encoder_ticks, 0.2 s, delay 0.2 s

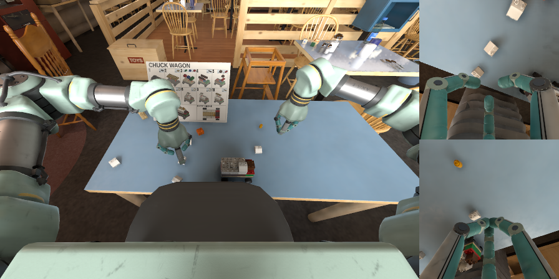R joints 87 53 -86 101 -128 112 -20, 496 -302 848, 0 0 -100, -85 -53 0, 0, tips 0 -6 146, 5 3 146, -5 3 146. L joints 93 34 -94 125 -119 103 23, 378 112 848, -5 -2 -100, 80 -59 -2, 35, tips 0 26 133, 21 -12 132, -22 -13 133. Torso joints 262. Base. Head 0 52. Camera 101 -1 1290, 62 0 -79, 0 -100 0
3043,2650,1067,3201,594,3323,1821,0,0,-6,146,5,3,146,-5,3,146,3109,2435,975,3472,696,3215,2304,35,0,26,133,21,-12,132,-22,-13,133,262,0,0,2048,2047,2635

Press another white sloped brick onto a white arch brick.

3043,2650,1067,3201,593,3323,1821,35,0,19,129,-24,-14,120,25,-14,120,3154,2563,904,3491,708,3180,1975,34,0,26,133,21,-13,132,-22,-13,133,262,0,0,2048,2049,2635
